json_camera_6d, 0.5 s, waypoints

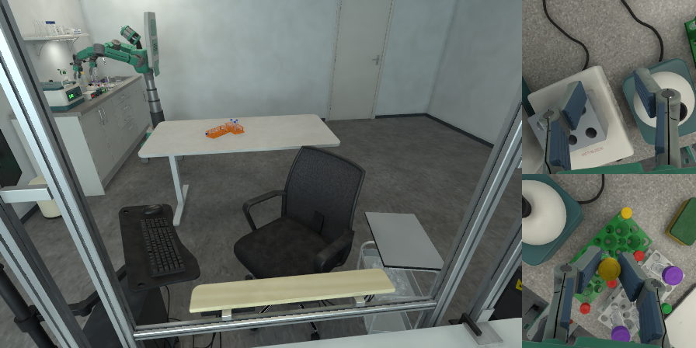R -1933 -1134 3111, -32 92 24, -58 -39 71, 17. L -1964 -1027 2934, -36 79 49, 11 -49 87, 50. Base. Camera 1607, -2 -87 -49
{"right": {"position": [-1.933, -1.134, 3.111], "rotation": [-0.749, -0.086, -0.657, -0.581, -0.389, 0.715], "gripper": 0.017}, "left": {"position": [-1.964, -1.027, 2.934], "rotation": [-0.926, -0.367, -0.093, 0.106, -0.487, 0.867], "gripper": 0.050}, "base": [0.000, 0.000, 0.000]}

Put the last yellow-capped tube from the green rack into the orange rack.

{"right": {"position": [-1.897, -1.199, 3.200], "rotation": [-0.786, -0.105, -0.609, -0.524, -0.409, 0.747], "gripper": 0.000}, "left": {"position": [-1.992, -1.060, 3.035], "rotation": [-0.926, -0.363, -0.100, 0.098, -0.488, 0.867], "gripper": 0.050}, "base": [0.000, 0.000, 0.000]}
